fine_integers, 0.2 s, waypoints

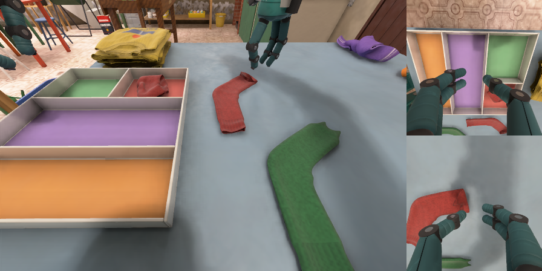R 588 -154 54, -1 0 -100, 58 -82 -1, 28, tips 0 -23 145, 12 22 147, -12 22 147. L 410 272 139, 1 0 -100, 100 -3 1, 30, tips 0 24 146, 12 -23 147, -12 -22 147. Base. Head 0 49. Camera 186 0 212, 66 0 -75, 0 -100 0
58817,-15370,5410,-29886,-9494,59,2818,0,-2316,14526,1151,2215,14664,-1151,2210,14653,40965,27238,13864,22518,21855,104,2984,0,2440,14569,1151,-2267,14684,-1152,-2239,14692,0,0,0,-17,8517

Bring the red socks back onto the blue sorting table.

58811,-15363,6179,-29886,-9493,85,2783,0,-2328,14524,1152,2227,14658,-1152,2222,14648,40962,27239,13848,22519,21858,102,3022,0,2414,14533,1151,-2307,14703,-1152,-2258,14683,-2,-11,0,-17,8526
